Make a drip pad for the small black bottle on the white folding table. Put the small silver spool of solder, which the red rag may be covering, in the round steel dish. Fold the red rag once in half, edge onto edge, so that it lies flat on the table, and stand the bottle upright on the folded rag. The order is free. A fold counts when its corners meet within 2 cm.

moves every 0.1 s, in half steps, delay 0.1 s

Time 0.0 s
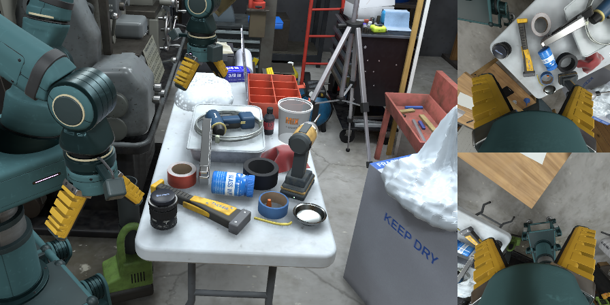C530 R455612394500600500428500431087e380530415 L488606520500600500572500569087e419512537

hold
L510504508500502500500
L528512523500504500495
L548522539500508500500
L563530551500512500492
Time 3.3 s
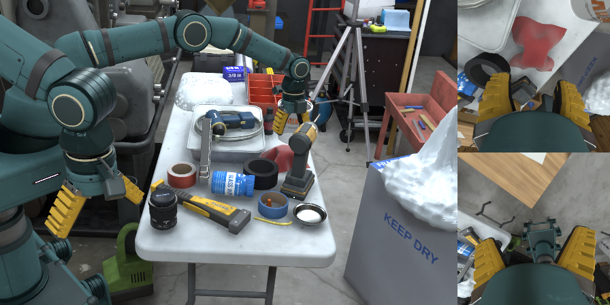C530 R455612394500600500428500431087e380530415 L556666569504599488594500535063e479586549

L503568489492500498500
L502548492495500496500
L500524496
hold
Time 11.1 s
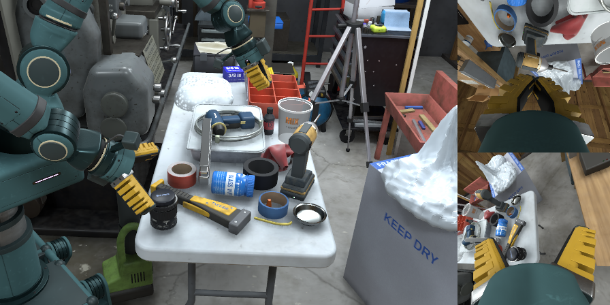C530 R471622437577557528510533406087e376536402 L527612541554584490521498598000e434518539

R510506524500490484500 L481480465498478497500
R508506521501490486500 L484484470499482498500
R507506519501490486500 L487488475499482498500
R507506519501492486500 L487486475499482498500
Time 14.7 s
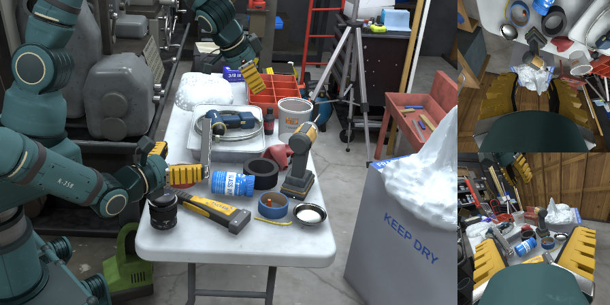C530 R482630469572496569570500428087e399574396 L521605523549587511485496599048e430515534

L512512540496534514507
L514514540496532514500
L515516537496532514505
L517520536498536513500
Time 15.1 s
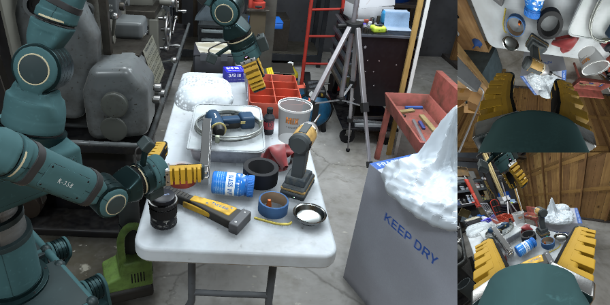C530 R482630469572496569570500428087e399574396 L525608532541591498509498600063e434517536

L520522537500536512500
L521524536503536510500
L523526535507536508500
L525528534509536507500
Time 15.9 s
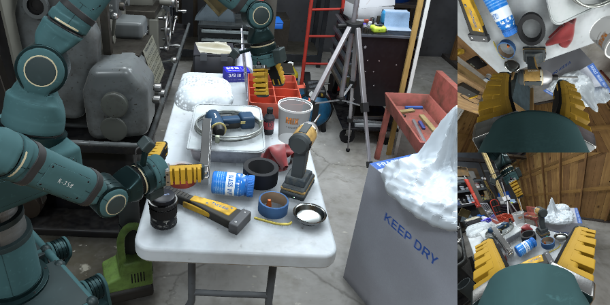C530 R482630469572496569569500428087e399574396 L535620547523597489561494579063e451530542

L527530533509536507500
L527530533509536507500
L528530535509536507500
L527530533510536506500
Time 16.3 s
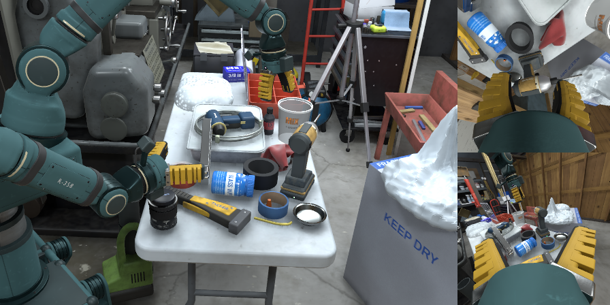C530 R482630469572496569569500428087e399574396 L541626555515598490581494559063e460540545

L527532533510536506500
L528532532509536507500
L527530533509534507500
L526530536509536507500
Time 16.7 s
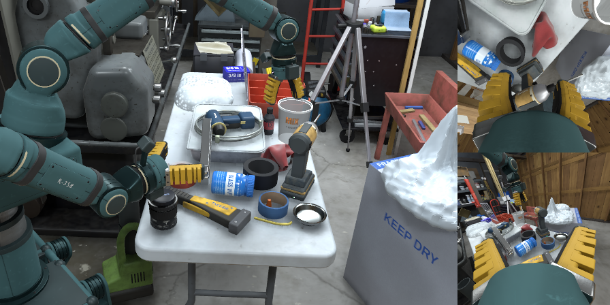C530 R482630469572497569569500428087e399574396 L547633562507600493594495534063e468552548

L527530533509536507500
L527530530509534507500
L523526528508530505500
L518520522506522503500
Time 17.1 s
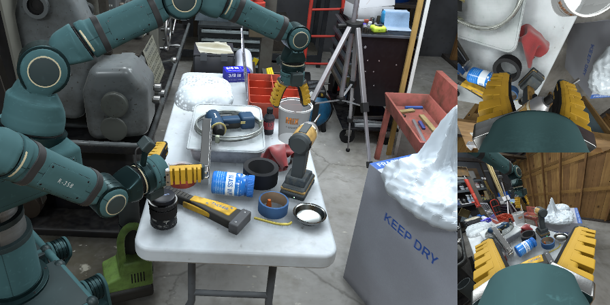C530 R482630469572497569569500428087e399574396 L553639569501600498600499508063e474566549

L511512514504514502500
L506506506
L501502502
hold
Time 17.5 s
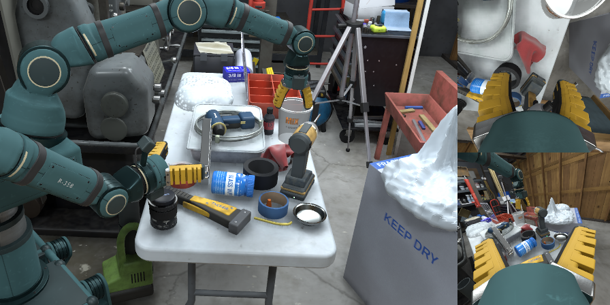C530 R482630469572496569570500428087e399574396 L554641571500600500600500502063e476571549

hold
L496522498494498501495
L493546492483498503490
L490570487473496502500
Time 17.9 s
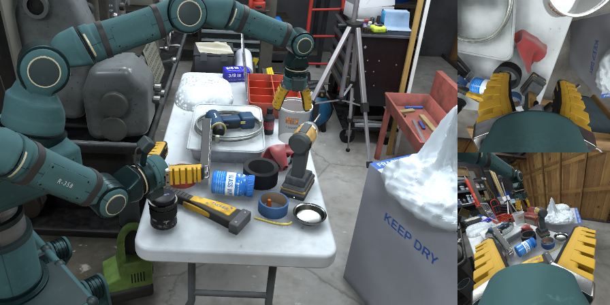C530 R482630469572496569570500428087e399574396 L554646570499600494600501503057e476574551

L488582484469492502490
L487586482468492505500
L493582481474494504495
L498578478488496503500
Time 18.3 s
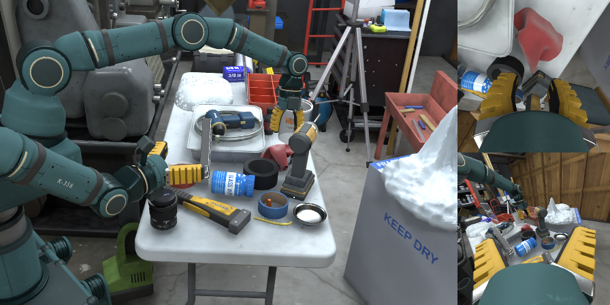C530 R482630469572497569569500428087e399574396 L551664566497596472600505508045e477589555

L501570474500500504495
L504562475505502504500
L504558479505500504493
L502546487
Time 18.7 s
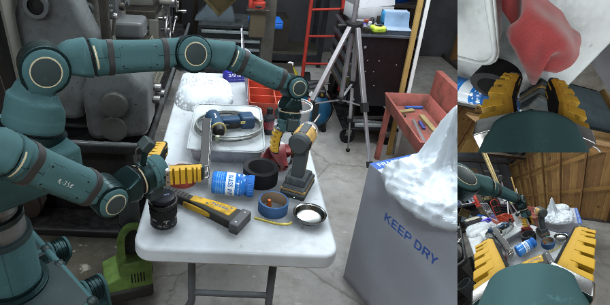C530 R482630469572497569570500428087e399574396 L552678561494596473599509508036e479602551

L499538491503500501493
L499532494
L499530494
L501518497
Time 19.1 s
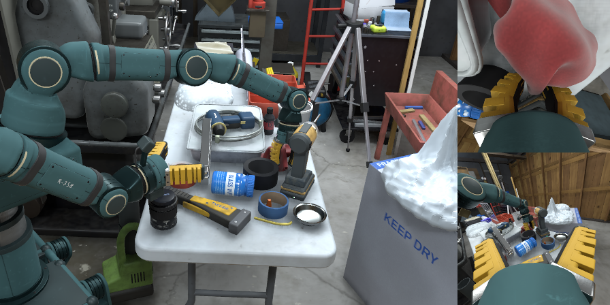C530 R482630469572496569569500428087e399574396 L552686560493596474599509508031e480608549

hold
hold
L499500498499500498484
hold
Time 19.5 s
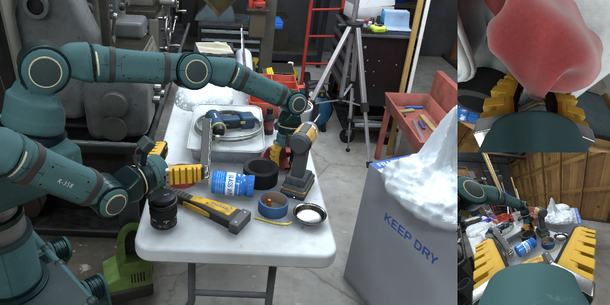C530 R482630469572496569570500428087e399574396 L552687559494596474599508508031e480608549

hold
hold
L501500502500500500497
hold
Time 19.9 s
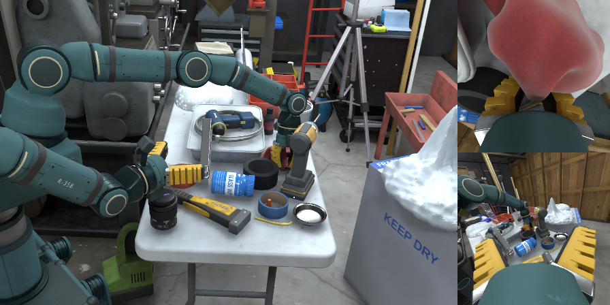C530 R482630469572496569570500428087e399574396 L552687560494596474599508508016e480608549

hold
hold
L500500500501500502492
L500500500501500502492
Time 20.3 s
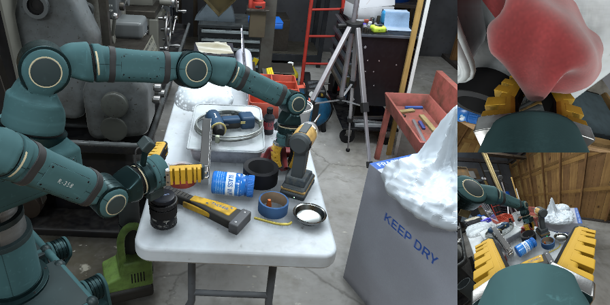C530 R482630469572496569570500428087e399574396 L552687560494596474599509508008e480609549

hold
hold
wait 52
L499486503494500497500
L500470507488500495500
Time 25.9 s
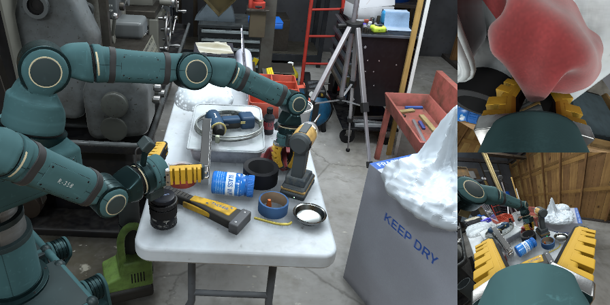C530 R482630469572496569570500428087e399574396 L552686560494596472599508508007e479608550

L497464511488498495500
R500500500 L497464511488498495500
L501460513490496494500
L501458518494490494500
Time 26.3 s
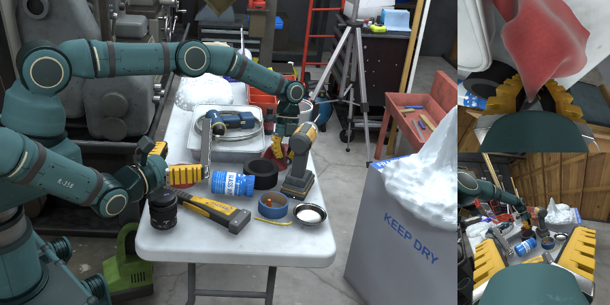C530 R482630469572496569570500428087e399574396 L551678562499593464599505509007e478601555

L500454519494488494500
L499450522495486496500
L500452519495486496500
L501452518497486495500
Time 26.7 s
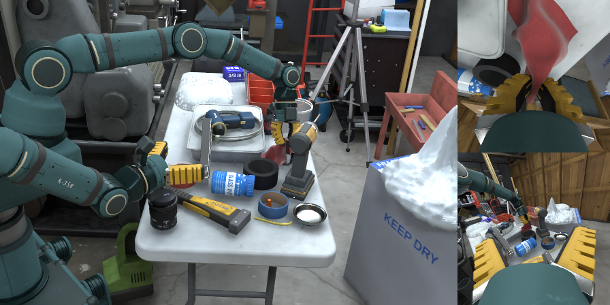C530 R482630469572496569570500428087e399574396 L551667567506592461598502519007e475590560

L501452513495482496500
L499454510495476496500
L498452508496472498493e477446520
L499446505495472499500e473444514
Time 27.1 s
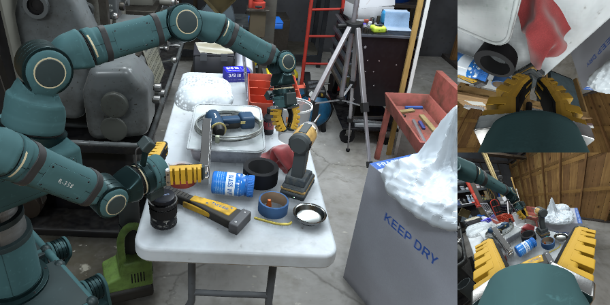C530 R482630469572496570570500428087e399574396 L551657569516590460593500536007e470579564

L498448504495472499500
L498452504495472499500
L498462501496478498500
L498474501496486498500
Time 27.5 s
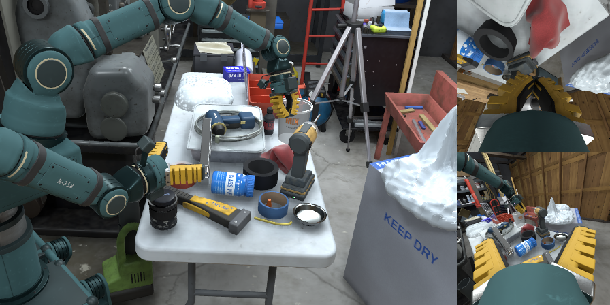C530 R482630469572496569570500428087e399574396 L551646570525589461584500554000e466567564

L498488501497494499500
L501496502500498500500
hold
hold
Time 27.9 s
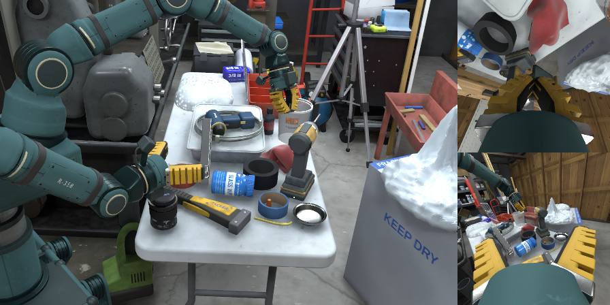C530 R482630469572496569570500428087e399574396 L551644570526588461583500556000e465566565

L501504502504504502514
L502508503510508506519
L504512502518512508500
L506514503522516510525
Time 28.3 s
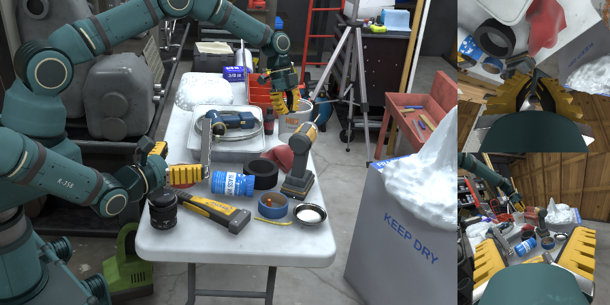C530 R482630469572496569569500428087e399574396 L551646570521592467586499551021e467567562

L506516506523518512500
L507518508526518513512
L507518508525518511500
L506516506525518511509
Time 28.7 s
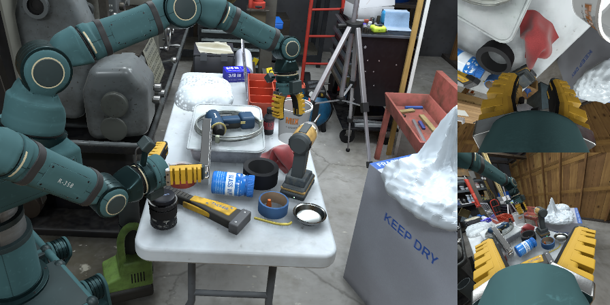C530 R482630469572496569569500428087e399574396 L553650572509598482592498538047e473572556

L504516507525516511500
L505514504522514510504
L505512504517512509500
L504508502510508506500
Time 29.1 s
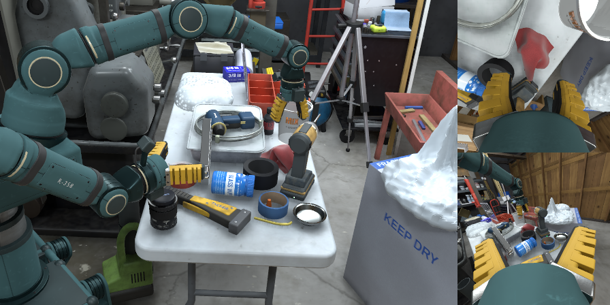C530 R482630469572496569569500428087e399574396 L554653573501600498596500528062e477577551

L501504502505504501500
hold
hold
L500510496492500498497
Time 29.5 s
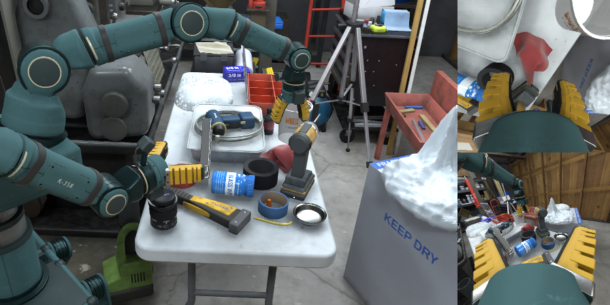C530 R482630469572496569570500428087e399574396 L554653573500600500597500526062e477577550

L501524490484500496490
L499538487475502494500
L499544482470502492494
L499546479467502492500
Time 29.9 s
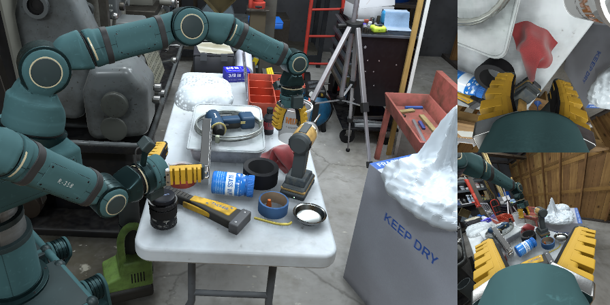C530 R482630469572496569570500428087e399574396 L554660570504598483597500525052e476583555

L501546478470502492497
L505550476
L507556473499500498497
L509554472507500500500
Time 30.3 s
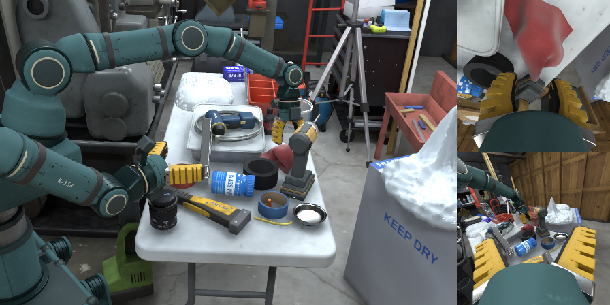C530 R482630469572496569570500428087e399574396 L555672565507595471597500524049e477593556

L507548477508500502497
L503542482505500501500
L502534487503500501496
L499530491
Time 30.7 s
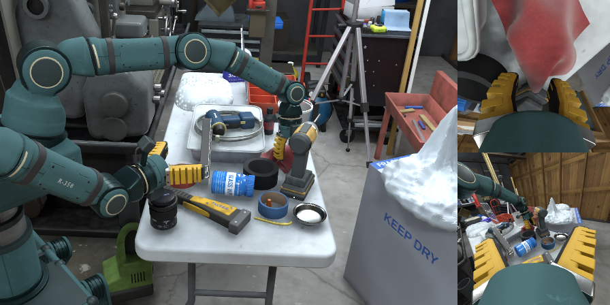C530 R482630469572496569570500428087e399574396 L556681561506597475597500524045e479599552

L499528491
L500516496
hold
hold
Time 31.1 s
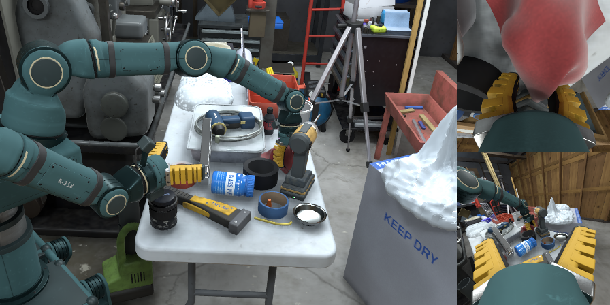C530 R482630469572496569570500428087e399574396 L556685560506597475597500524045e479601552

L500500500500500500477
hold
hold
hold
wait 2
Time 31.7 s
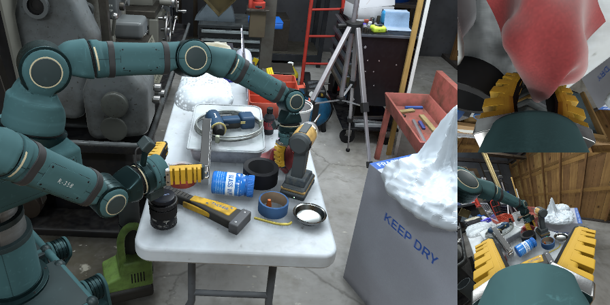C530 R482630469572496569570500428087e399574396 L556685560506597475597500524024e479601552

L500500500500500500497
hold
L500500500500500500490
L500500500500500500490
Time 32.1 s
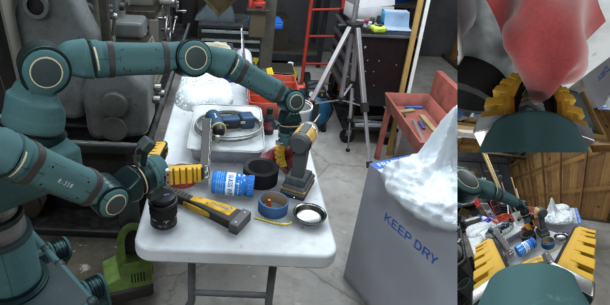C530 R482630469572496569570500428087e399574396 L556685560506597475597500524018e479601552

L500500500500500500493
L500500500500500500493
hold
hold
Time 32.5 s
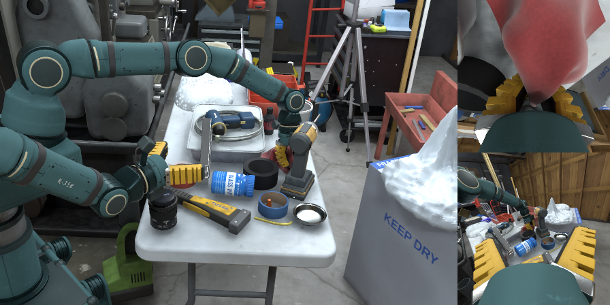C530 R482630469572496569570500428087e399574396 L556685560506597475597500524007e479601552

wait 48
L498490501496500498500
L499482503492500498500
L499478505490500499500
L499480505490500499500
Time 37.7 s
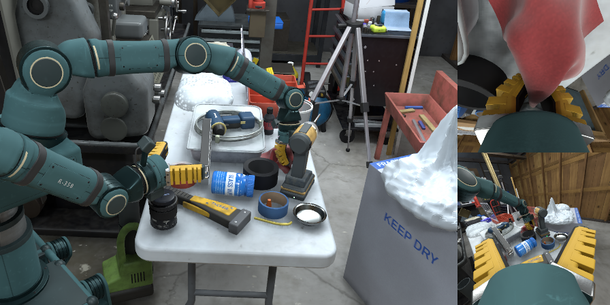C530 R482630469572496569570500428087e399574396 L555683560507595471597500524007e478600554

L500480504491500496500
L499482503494500497508
hold
L498498501498500501500
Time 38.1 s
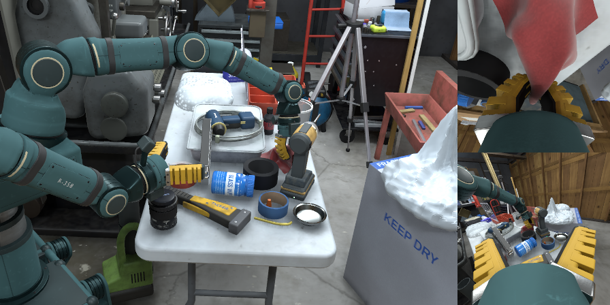C530 R482630469572496569570500428087e399574396 L555679561509594466597500524007e477598556

L500500500
hold
hold
L500500500500500500497
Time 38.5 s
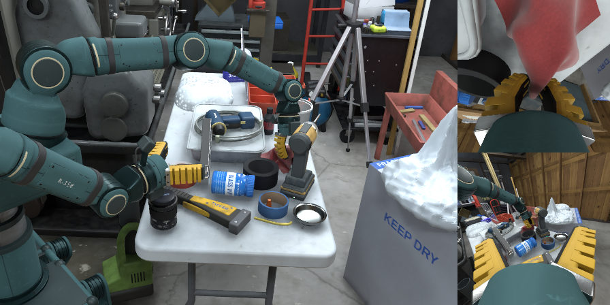C530 R482630469572496569570500428087e399574396 L555678561508593465597500524017e477598556

hold
L500502500
L501506497
L500510496
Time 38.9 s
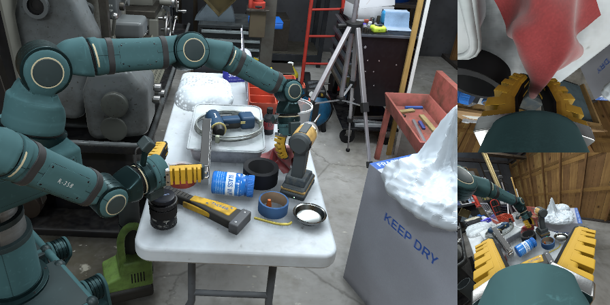C530 R482630469572496569570500428087e399574396 L555679561508593465597500524016e477599556

L501508497
hold
hold
L500498500500500500492
L500500500500500500492
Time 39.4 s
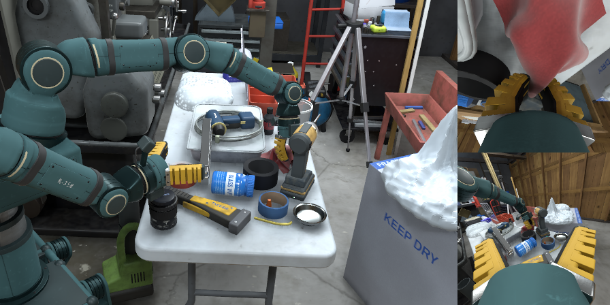C530 R482630469572496569570500428087e399574396 L555680560508593465597500524016e477599555

L500500500500500500492
hold
hold
hold
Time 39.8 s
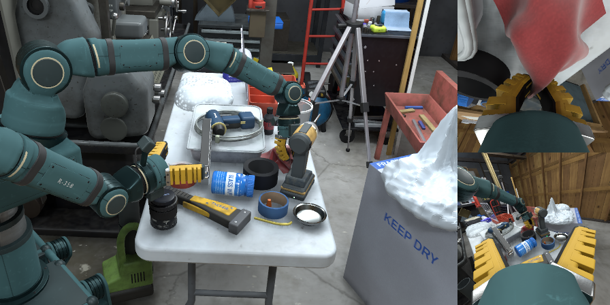C530 R482630469572496569570500428087e399574396 L555680560508593465597500524007e477599555

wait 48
L500500500500500500510
hold
hold
hold
hold
hold
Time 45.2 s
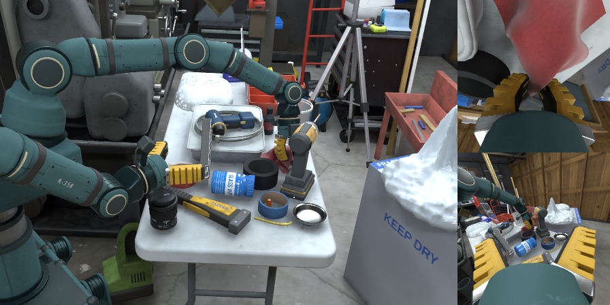C530 R482630469572496569570500428087e399574396 L555680560508593465597500524019e477599555

L500500500500500500516
hold
hold
hold
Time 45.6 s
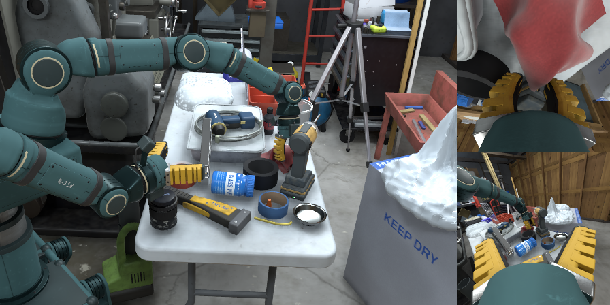C530 R482630469572496569570500428087e399574396 L555680560508593465597500524037e477599555

hold
hold
L499490505
L497474511
L496466516504498500504
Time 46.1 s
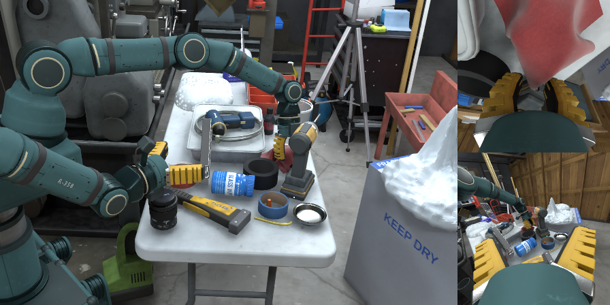C530 R482630469572496569570500428087e399574396 L555677561508593465597500524037e477597556

L497470518511496503500
L497480523519496505514
L496486525527494507500
L496488528530492508509
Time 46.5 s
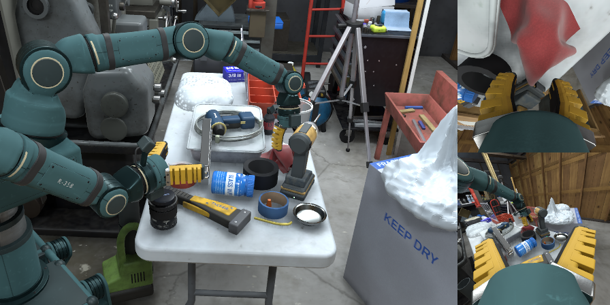C530 R482630469572496569570500428087e399574396 L554672566506598479596500528052e477590555

L496488525530492508500
L498498524527494507500
L502512522519496505500
L501528518511496503500
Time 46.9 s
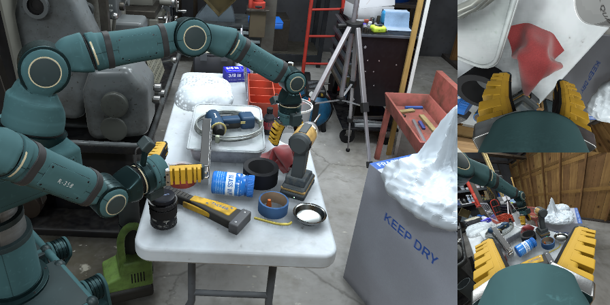C530 R482630469572496569570500428087e399574396 L554672572502600498595498532063e479588550

L503536512505498501500
L504536507503500501505
L501532502
L500528500
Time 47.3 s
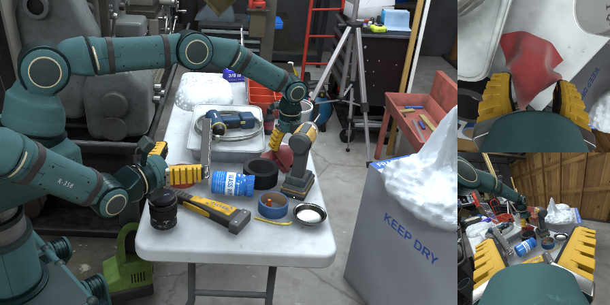C530 R482630469572496569569500428087e399574396 L554680574501600501595498533063e480596550

L500528500
L500520500500500500496
L500510500
L500500500499500498494
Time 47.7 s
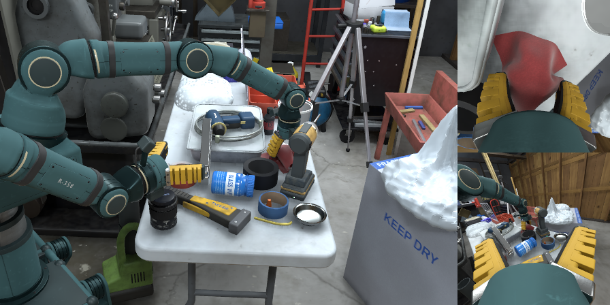C530 R482630469572496569570500428087e399574396 L554684574501600501595498533069e480601549

hold
L500500500500500500490
L501500502500500500490
L500500500500500500490
